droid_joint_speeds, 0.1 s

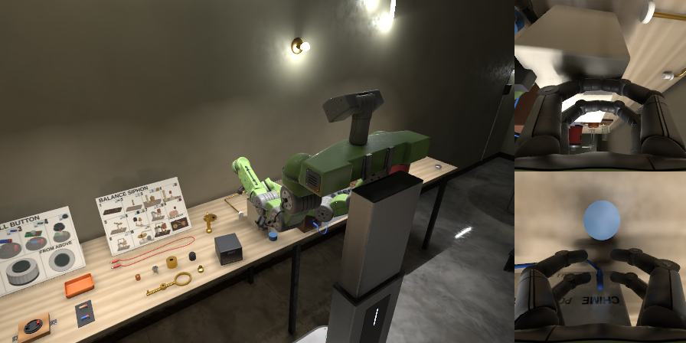R joints -29 15 29 59 133 131 70, 511 40 38, 0 0 -100, -2 100 0, 28, tips 18 -23 130, 18 20 131, -18 21 130, -18 -22 130. L joints -7 31 35 40 67 -122 -120, 647 17 155, 5 -43 -90, 100 10 1, 0, tips 18 6 128, 18 -4 128, -18 -5 130, -18 5 130. Torso joints 743. Base. Camera -638 828 1085, 75 -48 -45, -54 -84 -1

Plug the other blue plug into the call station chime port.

[-0.01, -0.06, 0.09, 0.04, -0.07, 0.11, -0.06, 0.77, 0.000, 0.000, 0.000, 0.000, 0.000, 0.000, 0.000, 0.000, 0.000, 0.000, 0.000, 0.000, 0.01, 0.00, 0.05, -0.01, 0.04, -0.06, 0.04, 1.00, 0.000, 0.000, 0.000, 0.000, 0.000, 0.000, 0.000, 0.000, 0.000, 0.000, 0.000, 0.000, 0.000, 0.000, 0.000, 0.00]
